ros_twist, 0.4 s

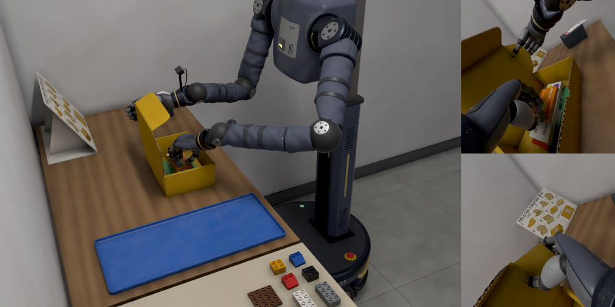R 650 -98 985, 89 42 -19, 41 -91 -9, 56, tips 15 11 124, 21 82 126, 4 82 126, -12 83 121, -27 85 109. L 548 75 865, 19 -29 -94, -51 79 -35, 16, tips 16 -35 122, 21 -66 125, 4 -67 126, -12 -67 122, -28 -69 110. Base. Camera 940 1440 1733, -32 -79 -52, -91 41 -5

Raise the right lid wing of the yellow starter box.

right_twist: {linear: {x: -0.059, y: 0.026, z: 0.008}, angular: {x: -0.06, y: 0.00, z: -0.32}}
right_gripper: {position: 0.056}
right_thumb: {thumb_x: 0.000, thumb_y: 0.000, thumb_z: 0.000}
right_index: {index_x: 0.000, index_y: 0.000, index_z: 0.000}
right_middle: {middle_x: 0.000, middle_y: 0.000, middle_z: 0.000}
right_ring: {ring_x: 0.000, ring_y: 0.000, ring_z: 0.000}
right_little: {little_x: -0.002, little_y: 0.001, little_z: 0.002}
left_twist: {linear: {x: 0.000, y: 0.000, z: 0.000}, angular: {x: 0.00, y: 0.00, z: 0.00}}
left_gripper: {position: 0.045}
left_thumb: {thumb_x: -0.002, thumb_y: 0.018, thumb_z: 0.001}
left_index: {index_x: 0.000, index_y: 0.000, index_z: 0.000}
left_middle: {middle_x: 0.000, middle_y: 0.000, middle_z: 0.000}
left_ring: {ring_x: 0.000, ring_y: 0.000, ring_z: 0.000}
left_little: {little_x: 0.000, little_y: 0.000, little_z: 0.000}
cmd_vel: {linear: {x: 0.001, y: 0.000}, angular: {z: -0.002}}
